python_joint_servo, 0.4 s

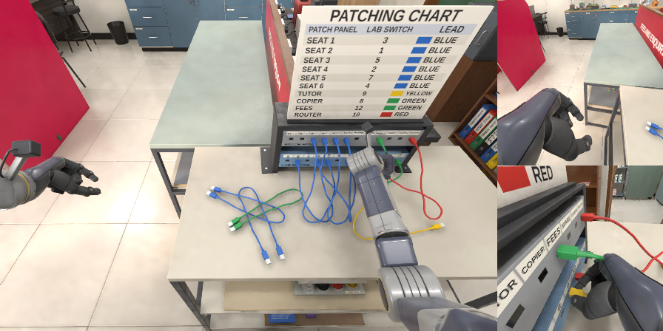R joints 26 40 -29 57 -25 -61 114, 681 -416 896, 64 -2 -76, -2 -100 0, 0, tips 15 36 124, 16 58 126, 6 45 63, -10 42 56, -22 42 51. L joints 85 40 -53 114 53 -85 37, 457 359 1059, 26 -47 -84, -86 -50 1, 15, tips 15 -26 124, 15 -69 125, 7 -43 74, -10 -40 66, -22 -39 60. Torso joints 632. Base. Head 0 47. Camera 114 1 1493, 68 0 -73, 0 -100 0
right.servo_j([0.446, 0.697, -0.498, 0.992, -0.441, -1.058, 1.990])
right.gripper.move(0.000)
right.move_thumb(0.015, 0.036, 0.124)
right.move_index(0.016, 0.058, 0.126)
right.move_middle(0.006, 0.045, 0.063)
right.move_ring(-0.010, 0.042, 0.056)
right.move_little(-0.022, 0.042, 0.051)
left.servo_j([1.477, 0.706, -0.917, 1.988, 0.926, -1.491, 0.654])
left.gripper.move(0.015)
left.move_thumb(0.015, -0.026, 0.124)
left.move_index(0.015, -0.069, 0.125)
left.move_middle(0.007, -0.043, 0.074)
left.move_ring(-0.010, -0.040, 0.066)
left.move_little(-0.022, -0.039, 0.060)
torso.move(0.632)
base.move(0.000, 0.000, 0.000)
head.move(-0.001, 0.820)

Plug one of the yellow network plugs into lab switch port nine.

right.servo_j([0.458, 0.682, -0.495, 1.039, -0.433, -1.082, 1.961])
right.gripper.move(0.014)
right.move_thumb(0.015, 0.026, 0.124)
right.move_index(0.015, 0.068, 0.125)
right.move_middle(0.006, 0.043, 0.074)
right.move_ring(-0.010, 0.040, 0.064)
right.move_little(-0.021, 0.040, 0.059)
left.servo_j([1.461, 0.626, -0.964, 1.972, 1.024, -1.469, 0.469])
left.move_middle(0.007, -0.043, 0.075)
left.move_ring(-0.010, -0.041, 0.066)
left.move_little(-0.021, -0.039, 0.060)
head.move(-0.004, 0.819)
